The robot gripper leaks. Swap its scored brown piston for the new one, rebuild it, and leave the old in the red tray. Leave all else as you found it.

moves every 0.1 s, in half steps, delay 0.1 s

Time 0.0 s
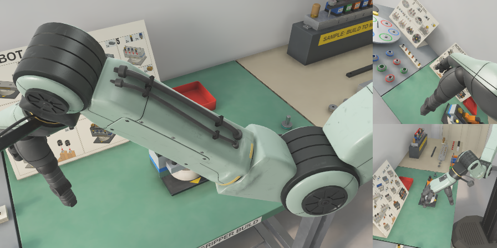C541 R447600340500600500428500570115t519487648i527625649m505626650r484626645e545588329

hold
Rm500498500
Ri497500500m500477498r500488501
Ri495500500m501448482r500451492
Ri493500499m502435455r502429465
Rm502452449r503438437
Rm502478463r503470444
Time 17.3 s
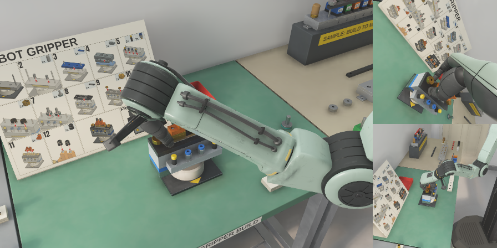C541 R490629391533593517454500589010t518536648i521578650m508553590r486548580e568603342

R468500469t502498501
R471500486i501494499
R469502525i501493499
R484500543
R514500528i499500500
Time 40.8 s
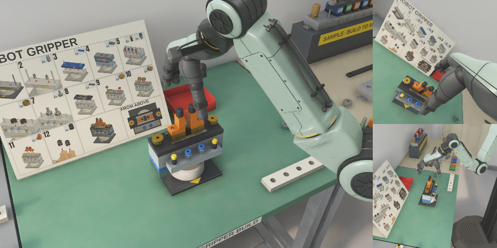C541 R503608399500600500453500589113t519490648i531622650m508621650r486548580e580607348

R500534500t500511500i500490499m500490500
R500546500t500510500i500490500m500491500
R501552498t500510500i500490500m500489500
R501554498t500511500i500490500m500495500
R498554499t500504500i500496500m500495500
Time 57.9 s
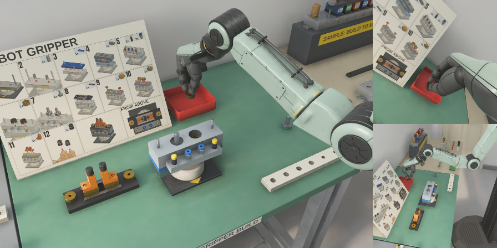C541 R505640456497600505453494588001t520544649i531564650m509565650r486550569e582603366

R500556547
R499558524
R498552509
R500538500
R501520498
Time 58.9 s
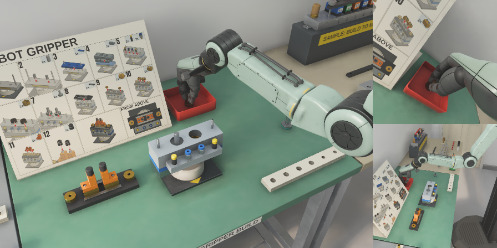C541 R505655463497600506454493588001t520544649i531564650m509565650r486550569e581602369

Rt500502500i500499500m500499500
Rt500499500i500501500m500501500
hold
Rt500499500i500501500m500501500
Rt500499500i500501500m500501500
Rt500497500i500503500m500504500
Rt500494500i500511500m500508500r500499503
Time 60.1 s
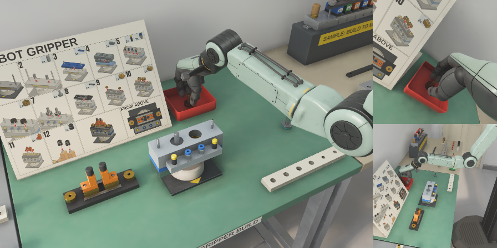C541 R505655463497600506453493588029t519532649i531580650m509580650r487549577e581602369

Ri500499500m500499500r500500502
R500496500
R500484500
R503472500
R507460498
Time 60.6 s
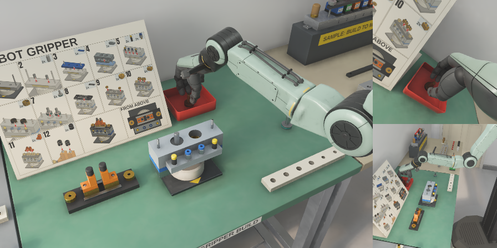C541 R505651463497600507453493588027t519533649i531579650m509579650r487548580e581602369

R514454495
R530464490
R549482481
R573496472
R592498466
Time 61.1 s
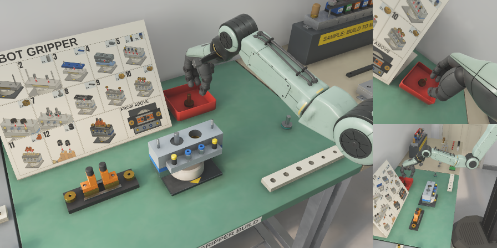C541 R514644460497600507453492588027t519533649i531579650m509579650r487548580e585604366

R600500462
R603502461
R603502461
R600502462
R600502462
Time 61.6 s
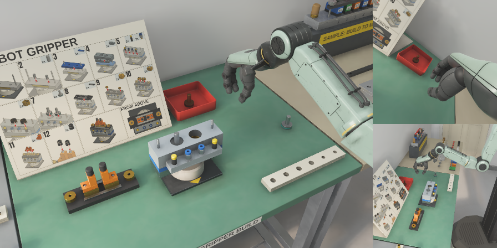C541 R542644450496600507453492588027t519533649i531579650m509579650r487548580e601611351

R602502463
R602502463
R593502464
R573508472
R554518480
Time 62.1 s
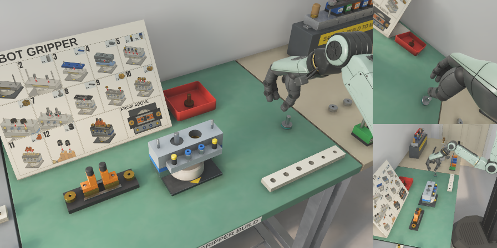C541 R569644440496600507453492588027t519533649i531579650m509579650r487548580e611612331

R530524490
R512526497
R504516498
R501506498
hold
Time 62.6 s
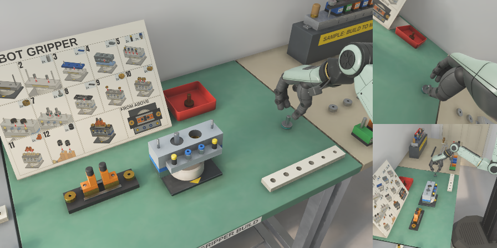C541 R574649438497600506453493588027t519533649i531579650m509579650r487548580e612612328

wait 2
R502506501
R503514500
R503522500
R501526498
R501524498
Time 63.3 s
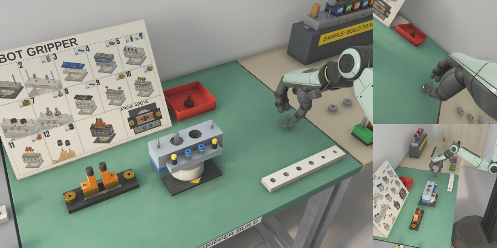C541 R574652438497600506453493588027t519533649i531579650m509579650r487548580e612612327

R500518500
hold
R500502500
hold
hold
Rt500503500i500496500m500496500
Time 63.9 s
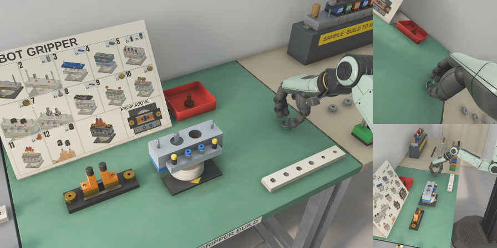C541 R574656438497600506453493588027t519533649i531579650m509579650r487548580e612612327

Rt500505500i500495500m500495500
Ri500495500m500495500
Rt500504500i500494500m500495500
Rt500504500i500495500m500495500
Rt500504500i500494500m500495500
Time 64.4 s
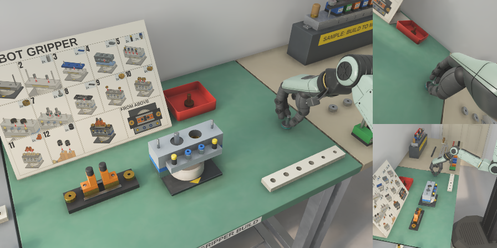C541 R574656438497600506453493588015t520538649i531572650m509573650r487548580e612612327

Rt500504500i500494500m500494500
Rt500504500i500494500m500494500
Rt500504500i500494500m500494500
Rt500501499i499498499m500499499
Rt500505498i499497498m499499498r500500498
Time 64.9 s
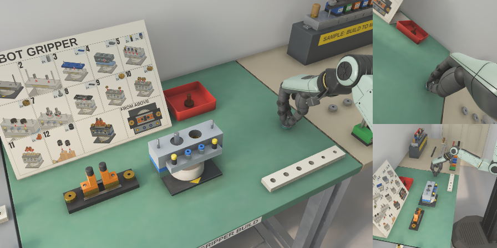C541 R574655438497600506453493588003t520542649i532565651m509564650r487548580e612612327

Rr500500496
Rt501507498i499497499m500498499
R500500500t501506499i499496499m500498500r500500496
R500496500r500500497
R500488500r500500497
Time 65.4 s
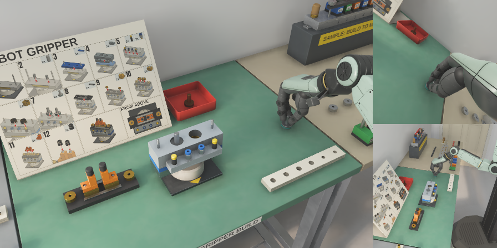C541 R574655438497600506453493588002t519544648i531565650m508564649r487549574e612612327

R500472500r500501497
R498452499
R488436493
R472432487r500501498
R455440477
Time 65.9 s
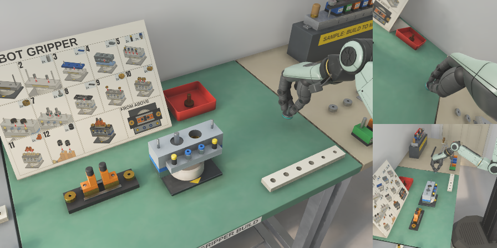C541 R572644437497600507454492588002t519544648i531565650m508564649r487549571e612612328

R434452464r500501498
R420460456
R414462455
R414462455
R413464456
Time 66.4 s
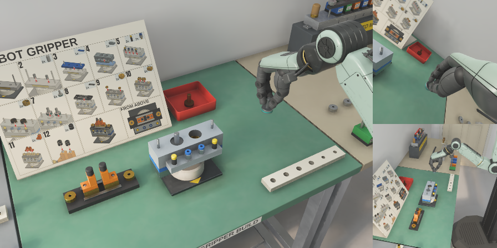C541 R553631426498600507454493588002t519544648i531565650m508564649r486551569e613612330

R413464456
R414464455
R414462455
R414462455
R414464455
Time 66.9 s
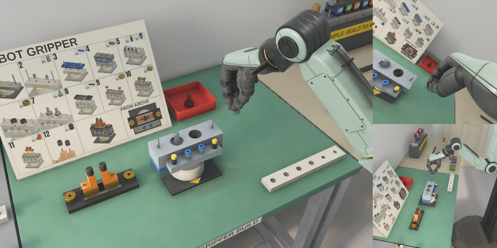C541 R529621413497600507454492588002t519544648i531565650m508564649r486551569e607612338

R416466456
R427476461
R442494470
R461520479
R478542489
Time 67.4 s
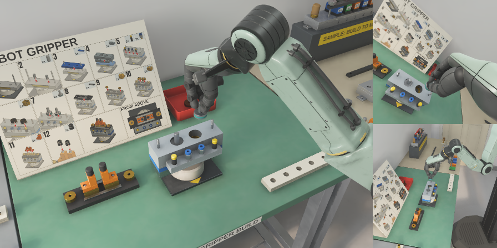C541 R510616402497600507454493588002t519544648i531565650m508564649r486551569e593611343

R491548496499500502500
R497540498
R501524498
hold
R500502500
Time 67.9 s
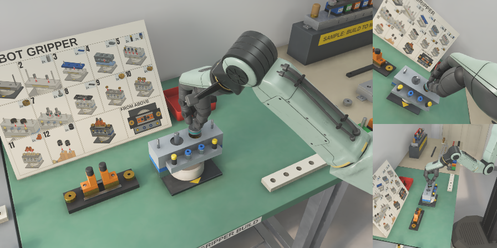C541 R508626401497600506454493588002t519544648i531565650m508564649r486551569e597611341

hold
hold
R500500500t502506498i499495498
R500504500
R501506498
R501506498
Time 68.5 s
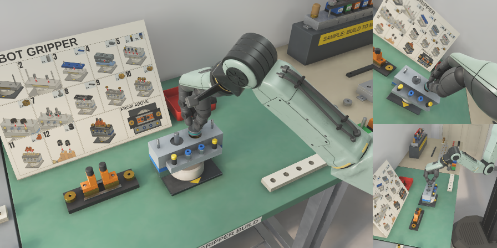C541 R508627401497600506454493588001t519544648i531565650m508564649r486551569e597611341

R500508500
R500508500
R500508500
R500510500
R500512500
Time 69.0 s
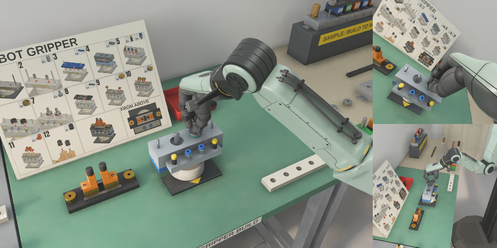C541 R508629401497600506454493588001t519544648i531565650m508564649r486551569e598612341

R500512500
R500510500
R500508500
hold
hold
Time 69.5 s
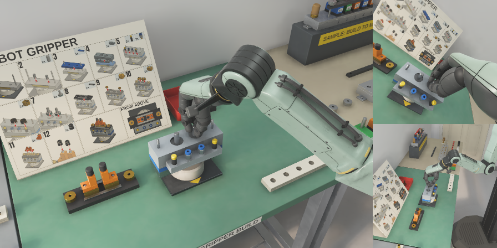C541 R508632401497600506454493588001t519544648i531565650m508564649r486551569e599612340

hold
R500502500t501503499i499497499m500499500
Rt501500500i500499500m500499500
Rt500499500i500501500m500501500
R500498500i500501500
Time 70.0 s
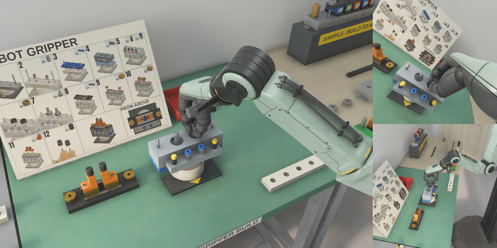C541 R508632401497600506454493588003t519543648i531565650m508564650r486551569e599612340

R500496500t500499500i500501500m500502500
R500494500t500499500i500501500m500502500
R500484500t500495500i500506500m500506500r500500501
R498472499t500492500i500511500m500512500r500499505
R495460496t500489500i500513500m500514500r500499506
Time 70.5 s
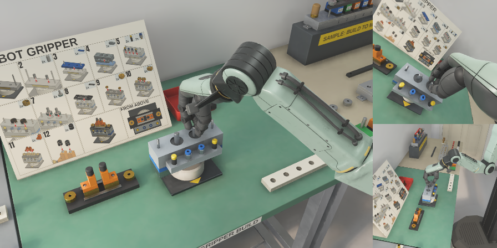C541 R508629401497600506454493588010t519540648i531569650m508569649r486551570e598612340

R488456496t500488500i500513500m500513500r500499507
R469468492498500499500t501488500i499511500m500512500r500499506
R447486484t501488500i499511500m500511500
R423500476497500498500t500488501i500511500m500511501
R405506470t500488501i500511500m500511501
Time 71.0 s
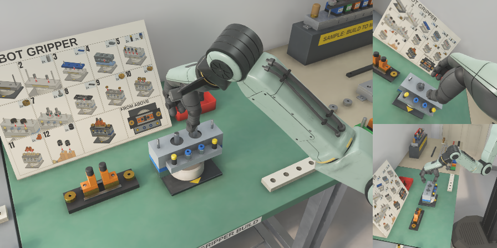C541 R497622397498600505454495588051t520520649i531590650m508590650r487549579e586609344

R398508467496500499500t500491500i500509500m500509500
R398508467496500499500t500495500
R396506469t500499500
R396508469497500500500
R404512469496498499500t500501500
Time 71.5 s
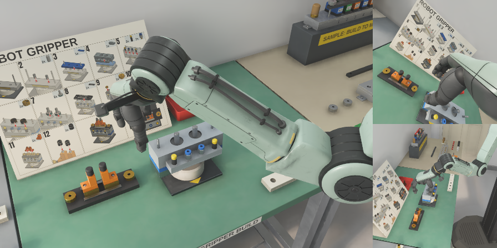C541 R468624388500600502454498589068t519512649i531599650m508599650r487549579e564601345

R414518472
R434532479499500502500
R458544486
R479542495498500503500
R493532500
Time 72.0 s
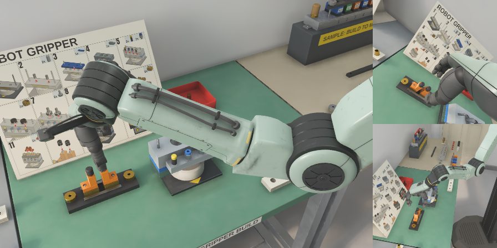C541 R453633382501600500454500589067t519513649i531599650m508599650r487549579e553595344

R499518502
R502508501
hold
hold
hold
R501508498500502500500
